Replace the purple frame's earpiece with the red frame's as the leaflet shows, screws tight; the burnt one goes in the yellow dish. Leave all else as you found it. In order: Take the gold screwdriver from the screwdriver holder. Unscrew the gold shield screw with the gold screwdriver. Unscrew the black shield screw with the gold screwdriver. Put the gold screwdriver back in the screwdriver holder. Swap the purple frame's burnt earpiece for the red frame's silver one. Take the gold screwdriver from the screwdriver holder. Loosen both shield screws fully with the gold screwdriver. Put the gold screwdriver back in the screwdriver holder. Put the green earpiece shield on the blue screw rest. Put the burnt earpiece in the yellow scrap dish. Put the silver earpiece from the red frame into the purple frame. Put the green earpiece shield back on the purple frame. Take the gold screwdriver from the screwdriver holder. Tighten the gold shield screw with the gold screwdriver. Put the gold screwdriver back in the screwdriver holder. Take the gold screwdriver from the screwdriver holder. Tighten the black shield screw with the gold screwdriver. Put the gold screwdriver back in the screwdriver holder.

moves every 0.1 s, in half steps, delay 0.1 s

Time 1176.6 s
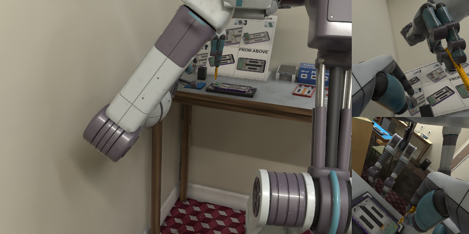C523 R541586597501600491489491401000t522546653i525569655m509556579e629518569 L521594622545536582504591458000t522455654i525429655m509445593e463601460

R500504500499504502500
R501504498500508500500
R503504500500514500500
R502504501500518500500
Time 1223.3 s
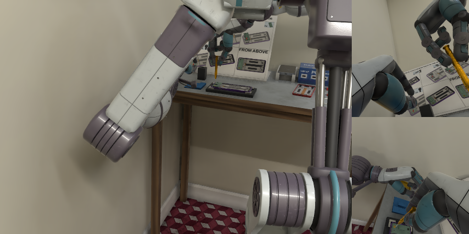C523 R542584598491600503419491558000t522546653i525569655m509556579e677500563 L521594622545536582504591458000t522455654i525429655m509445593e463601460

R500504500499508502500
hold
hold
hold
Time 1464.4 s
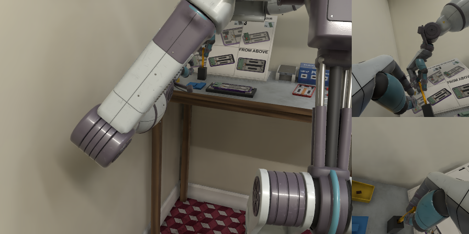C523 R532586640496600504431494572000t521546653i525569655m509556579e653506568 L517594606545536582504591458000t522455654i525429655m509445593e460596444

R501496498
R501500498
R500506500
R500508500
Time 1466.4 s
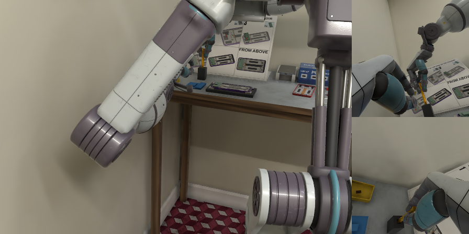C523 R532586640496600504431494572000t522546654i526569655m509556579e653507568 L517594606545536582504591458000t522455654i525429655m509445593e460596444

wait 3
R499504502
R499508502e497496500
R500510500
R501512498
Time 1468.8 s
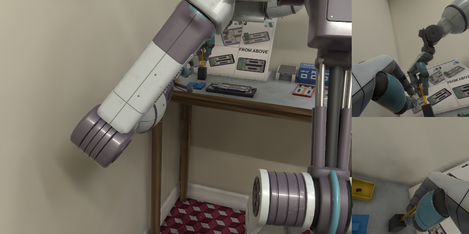C523 R532590640496600504432494573000t520546653i526570655m509556579e652508569 L517594606545536582504591458000t522455654i525429655m509445593e460597444

Rt501489500i498512500m500498508
Rt501491500m500498509
Ri499505500m500500508
Ri499501500m500500503
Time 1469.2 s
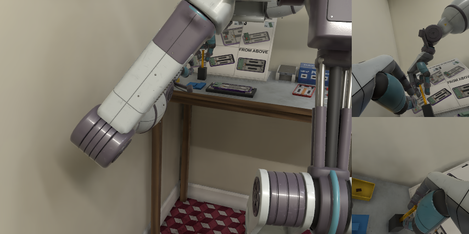C523 R532590640496600504432494573011t521536653i524580655m509554586e652508569 L517594606545536582504591458000t522455654i525429655m509445593e460597444

Rm500500503
Rm499500503
hold
hold
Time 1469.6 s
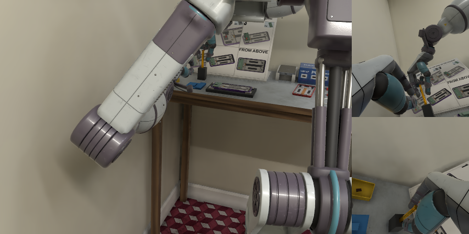C523 R532590640496600504432494573013t521534653i523582655m508554592e652508569 L517594606545536582504591458000t522455654i525429655m509445593e460597444

R500498500t500496500i499503500m500500501
R500496500t501498500i500502500
R500492500t500495500i499505500
R500486500t501499500i500501500
R500480500t500496500i499504500
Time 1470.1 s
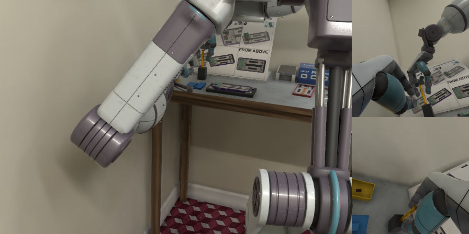C523 R532589640496600504432494573017t521532653i523584655m508554593e652507569 L517594606545536582504591458000t522455654i525429655m509445593e460597444

R500474500t500499500i500501500
R500472500t500496500i499504500
R500468500t500499500i500501500
R500468500t500496500i499504500
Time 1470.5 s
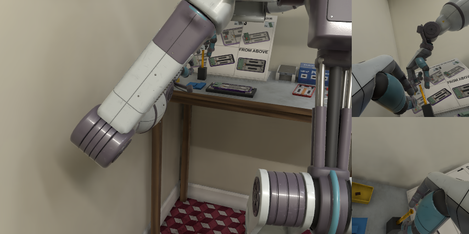C523 R532584640496600505432494573022t521529653i522587655m508554593e653504569 L517594606545536582504591458000t522455654i525429655m509445593e460597444

R502466501t500499500i500501500
R500472500t500496500i499504500
R500478500t500494500i499506500
R500488500t500490500i499509500
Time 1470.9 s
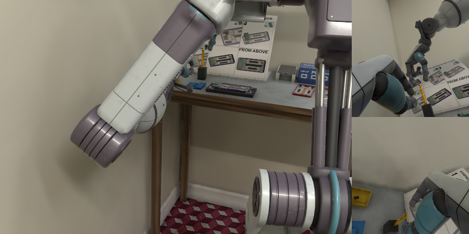C523 R532577640496600505432494573026t521526653i522590655m508554593e654501568 L517594606545536582504591458000t522455654i525429655m509445593e460597444

Rt501489500i500511500
Rt500489500i500511500
Rt500491500i500509500
Rt500494500
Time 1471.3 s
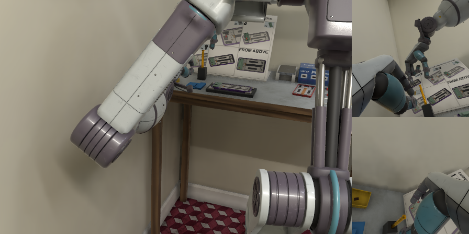C523 R532575640496600504432494573047t521512653i521604655m508554593e654500568 L517594606545536582504591458000t522455654i525429655m509445593e460597444

hold
Rt500504500
R500504500i500497500
R500506500t500505500i500495500
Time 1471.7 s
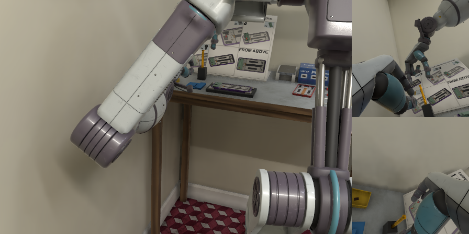C523 R532575640496600504432494573050t521510653i521608655m508554593e654500568 L517594606545536582504591458000t522455654i525429655m509445593e460597444

R500512500t500505500i500492500
R498516499t500505500i500491500
R500522497t500508500i500490500
R500526497t500509500i501490500
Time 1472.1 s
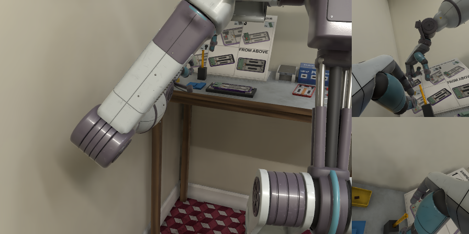C523 R532578640496600504432494573039t521516653i521598655m508554593e653501568 L517594606545536582504591458000t522455654i525429655m509445593e460597444

R500528497t500510500i501489500
R498528499t500510500i501494500
R500524500t500510500i501494500
R503522500t500510500i500494500
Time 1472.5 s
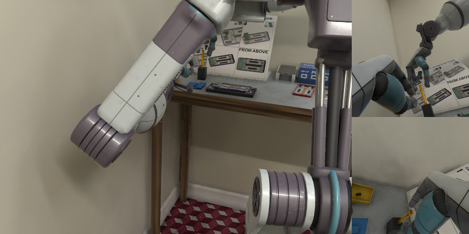C523 R532584639496600504432494573022t521528653i523587655m508554593e653504569 L517594606545536582504591458000t522455654i525429655m509445593e460597444

R503518500t500510500i500494500
R500514500t500504500i500494500
Rt500504500i501494500
R500502500t500502499i500495499m500500499
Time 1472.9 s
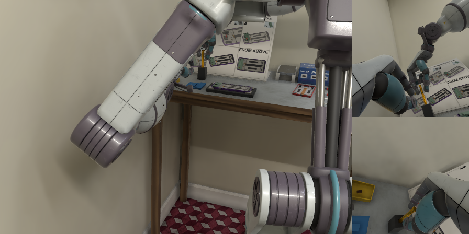C523 R532588639496600504432494573009t521538653i523580655m508554593e653507569 L517594606545536582504591458000t522455654i525429655m509445593e460597444

Rt500501500i500498500m500501500
Rt500503500i501496500
Rt500503500i501496500
Rt500504500
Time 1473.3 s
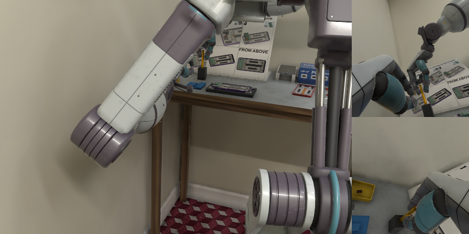C523 R532588639496600504432494573003t522541653i524574655m508555593e653507569 L517594606545536582504591458000t522455654i525429655m509445593e460597444

Rt500503499i500496499m500499499
Rt499500500i500499500m500499500
Rt500501500
Rt500502499i500498499m500500498
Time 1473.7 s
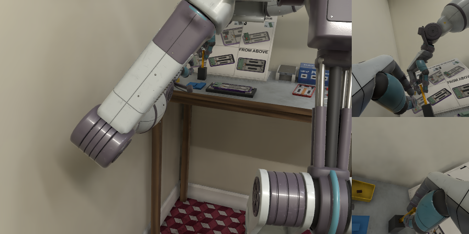C523 R532588639496600504432494573000t521543653i524572655m508554593e653507569 L517594606545536582504591458000t522455654i525429655m509445593e460597444

Rt500503499m500500496
hold
Rm500500496
Rm500500497
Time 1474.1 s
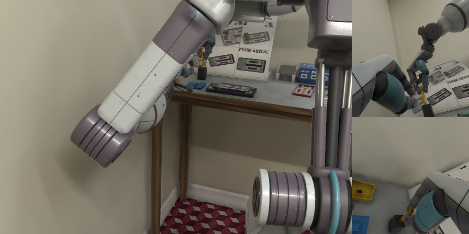C523 R532588639496600504432494573000t521544652i524571654m508554589e653507569 L517594606545536582504591458000t522455654i525429655m509445593e460597444

Rm500500497
Ri500499500m500500499
Rt500501500 L497492493
Rt500499500i500501500m500500501 L495482487
R500496500 L491474481
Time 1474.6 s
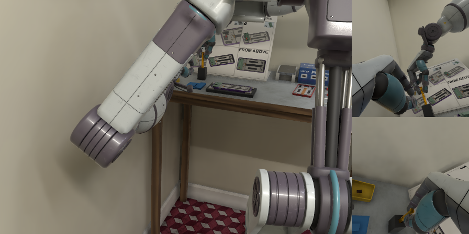C523 R532588639496600504432494573000t521544652i524571654m508554586e653507569 L517593606545536582504591458000t522455654i525429655m509445593e459596444

R500492500t500501500i500499500m500500501 L489472480
R500486500t500501500i500499500 L485472480
R500482500t500499500i500501500 L485472480t499501500i499499500
R501474498t500495500i499505500 L483472476t499504500i499496500
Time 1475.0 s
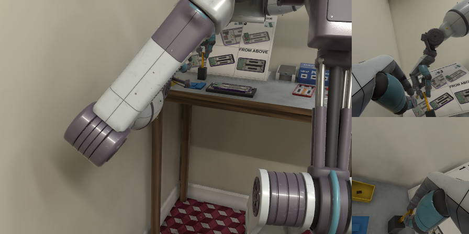C523 R532586639496600504432494573000t521544653i524572654m508554587e653506568 L514587602545536582504591458000t522455654i525429655m509445593e457593439

R500466497t500498500i499502500m500500502 L484472474t500501500i500499500
R501458498t500496500i499504500 L481474472t500503500i500497500
R500454500t501498500m500500503 L479476471t500500499i500499500
R504456498t500495500i499506500m500500503 L476478471t500504500i499496500
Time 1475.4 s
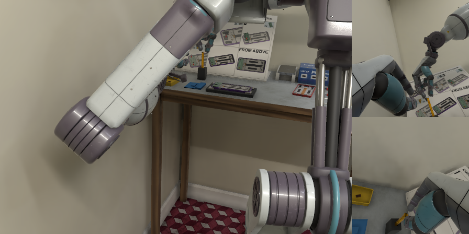C523 R532579639496600504432494573004t521540653i524575654m508554589e654502568 L510581596545536582504591458000t521457654i524427655m509445593e454588434

R509460491t500498501i499503501 L476478471t500501500i500499500
R521460483t500495501i499505501m500500502 L476478471t500504500i499497500
R533462474t501498500i500502500e538466490 L478478472t500501500i500499500
R539472469t500495500i499505500 L479482473t500504500i499496500
